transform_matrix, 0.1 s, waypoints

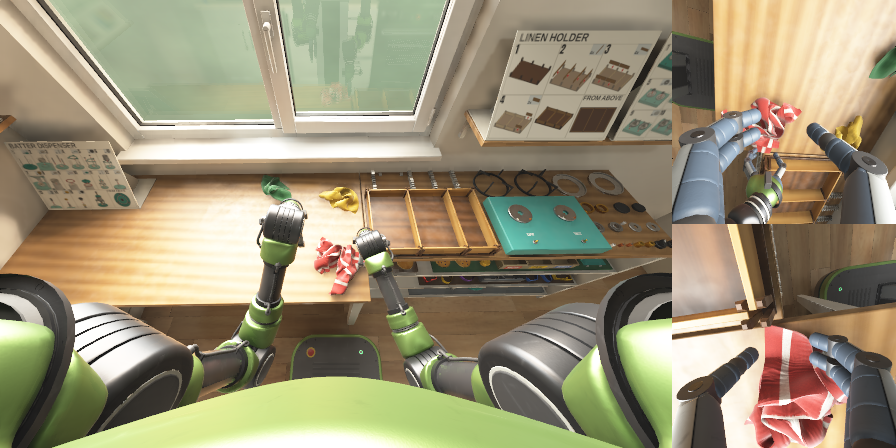R 467 -105 822, 0 0 -100, -100 4 0, 56, tips 0 -37 145, 12 36 146, -12 36 146. L 453 120 1025, 15 1 -99, 98 12 15, 50, tips 0 34 146, 12 -33 146, -12 -33 146. Base. Head 0 58. Camera 101 0 1639, 53 0 -85, 0 -100 0
right matrix: -0.036 -0.999 -0.001 0.467 -0.999 0.036 -0.002 -0.105 0.002 0.001 -1.000 0.822; gripper: 0.056; thumb: 0.000 -0.037 0.145; index: 0.012 0.036 0.146; middle: -0.012 0.036 0.146
left matrix: -0.124 0.982 0.145 0.453 0.992 0.123 0.015 0.120 -0.003 0.146 -0.989 1.025; gripper: 0.050; thumb: 0.000 0.034 0.146; index: 0.012 -0.033 0.146; middle: -0.012 -0.033 0.146
base: 0.000 0.000 0.000
head: -0.001 1.013

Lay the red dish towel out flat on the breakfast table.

right matrix: -0.036 -0.999 0.002 0.467 -0.999 0.036 0.000 -0.105 0.000 -0.002 -1.000 0.819; middle: -0.012 0.036 0.147
left matrix: -0.122 0.981 0.149 0.453 0.993 0.121 0.017 0.120 -0.001 0.150 -0.989 1.025; thumb: 0.000 0.034 0.145
head: 0.002 1.013
